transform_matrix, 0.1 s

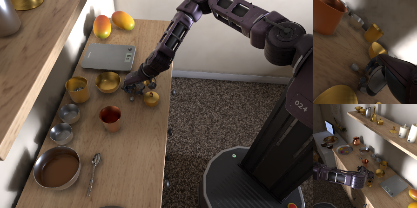R 343 -520 802, 0 0 -100, 64 -77 0, 9, tips 14 24 90, 15 55 91, 5 36 62, -8 34 56, -17 33 50. Camera 692 42 1553, -40 -48 -78, -77 64 0
matrix: 0.770 0.638 0.001 0.343 0.638 -0.770 0.002 -0.520 0.002 0.000 -1.000 0.802; gripper: 0.009; thumb: 0.014 0.024 0.090; index: 0.015 0.055 0.091; middle: 0.005 0.036 0.062; ring: -0.008 0.034 0.056; little: -0.017 0.033 0.050

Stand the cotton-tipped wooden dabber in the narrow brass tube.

matrix: 0.770 0.638 0.002 0.343 0.638 -0.770 0.001 -0.520 0.002 0.000 -1.000 0.802; gripper: 0.008; thumb: 0.014 0.027 0.090; index: 0.015 0.053 0.091; middle: 0.005 0.036 0.063; little: -0.018 0.033 0.050
